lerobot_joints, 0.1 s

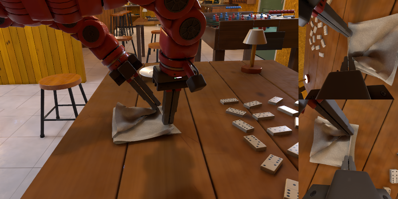R joints -1 11 27 13 58 -33 -90, 545 -377 30, 11 25 -96, 89 -45 -1, 1. L joints -77 13 21 8 37 -15 -76, 578 -298 36, 40 -47 -79, -77 29 -56, 2. Torso joints 735. Camera 176 -720 289, 62 68 -38, 73 -68 -3
{"right_j1.pos": -1.2, "right_j2.pos": 11.1, "right_j3.pos": 26.6, "right_j4.pos": 12.8, "right_j5.pos": 57.9, "right_j6.pos": -32.5, "right_j7.pos": -90.4, "right_grip.pos": 2, "left_j1.pos": -76.9, "left_j2.pos": 13.4, "left_j3.pos": 20.8, "left_j4.pos": 8.2, "left_j5.pos": 36.7, "left_j6.pos": -14.9, "left_j7.pos": -76.4, "left_grip.pos": 2, "t1.pos": 735.2}

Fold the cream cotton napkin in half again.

{"right_j1.pos": -2.3, "right_j2.pos": 11.9, "right_j3.pos": 25.8, "right_j4.pos": 11.4, "right_j5.pos": 54.5, "right_j6.pos": -31.5, "right_j7.pos": -93.3, "right_grip.pos": 0, "left_j1.pos": -76.0, "left_j2.pos": 14.7, "left_j3.pos": 19.4, "left_j4.pos": 6.1, "left_j5.pos": 35.9, "left_j6.pos": -12.8, "left_j7.pos": -81.1, "left_grip.pos": 6, "t1.pos": 735.7}
